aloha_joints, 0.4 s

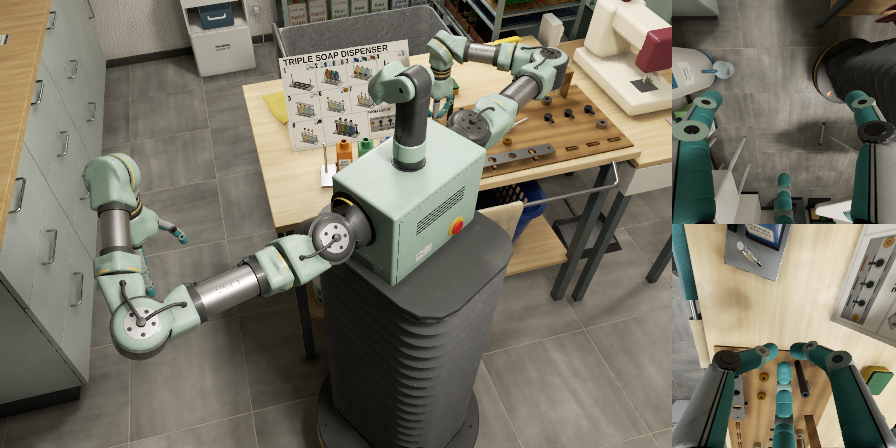R joints 106 91 -106 117 -127 106 -136, 338 -496 155, 5 -3 -100, 61 -79 5, 17, tips 0 -16 147, 14 8 146, -14 8 147. L joints 134 85 -106 115 -136 150 -119, 319 465 316, 0 0 -100, 0 -100 0, 142, tips 0 82 147, 71 -41 147, -71 -41 147. Torso joints 433. Base. Camera -521 663 1231, 51 -44 -74, -68 -73 -4
[2.340, 1.483, -1.848, 2.009, -2.369, 2.617, -2.073, 1.00, 0.000, 0.082, 0.147, 0.071, -0.041, 0.147, -0.071, -0.041, 0.147, 1.842, 1.594, -1.856, 2.044, -2.222, 1.857, -2.365, 0.12, 0.000, -0.016, 0.147, 0.014, 0.008, 0.146, -0.014, 0.008, 0.147, 0.433, 0.000, 0.000, 0.000]

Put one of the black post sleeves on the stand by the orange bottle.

[2.339, 1.482, -1.848, 2.008, -2.368, 2.617, -2.072, 1.00, 0.000, 0.082, 0.147, 0.071, -0.041, 0.147, -0.071, -0.041, 0.147, 1.781, 1.627, -1.815, 1.647, -2.182, 1.851, -2.664, 0.12, 0.000, -0.017, 0.146, 0.015, 0.008, 0.146, -0.014, 0.009, 0.147, 0.433, 0.000, 0.000, 0.000]
